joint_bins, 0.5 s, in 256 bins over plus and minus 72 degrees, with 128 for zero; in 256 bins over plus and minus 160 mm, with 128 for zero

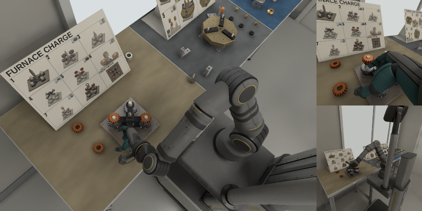R joints -5 30 66 119 92 -74 -3, 383 316 116, 47 41 -78, 66 -75 0, 39, tips 13 4 105, 12 74 105, 5 36 62. Torso joints 529. Base. Camera 192 429 912, 21 -36 -91, -73 -68 10

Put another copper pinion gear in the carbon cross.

121 146 116 122 106 135 130 122 128 128 128 128 128 128 128 128 128 128 128 128 128
